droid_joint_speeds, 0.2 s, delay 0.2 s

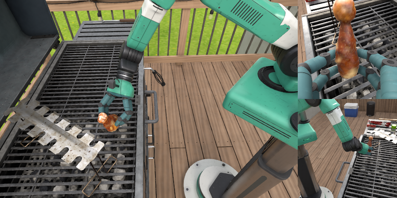R joints -33 56 97 76 50 -54, 417 456 167, -30 70 -65, 92 40 1, 34, tips 18 -25 146, 18 25 146, -18 25 146, -18 -25 146. Torso joints 905. Camera 52 640 686, 48 -49 -73, -72 -69 -1

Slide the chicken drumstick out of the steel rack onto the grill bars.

[-0.09, 0.00, -0.46, -1.19, 0.05, 0.98, 0.85, 0.000, 0.000, 0.000, 0.000, 0.000, 0.000, 0.000, 0.000, 0.000, 0.000, 0.000, 0.000, 0.000]
